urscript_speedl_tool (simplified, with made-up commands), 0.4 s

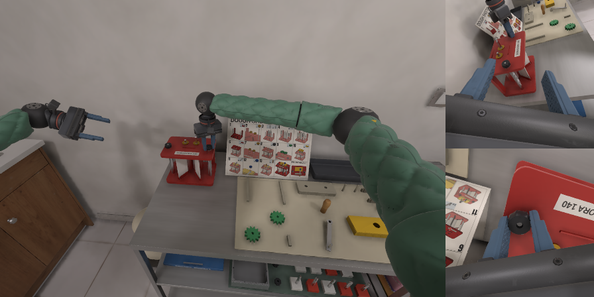R -61 503 706, 0 100 1, -91 0 -41, 28. L -449 366 623, 95 31 8, -11 55 -83, 65. Base. Camera 1564, 0 59 81, 100 0 0

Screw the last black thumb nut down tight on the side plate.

right: speedl(in_tool([0.000, 0.000, -0.002, 0.01, 0.00, 1.98]), a=5)
right: rq_move(218)
left: speedl(in_tool([0.000, 0.000, 0.000, 0.00, 0.00, 0.00]), a=5)
left: rq_move(104)
set_base([0.000, 0.000, 0.000])
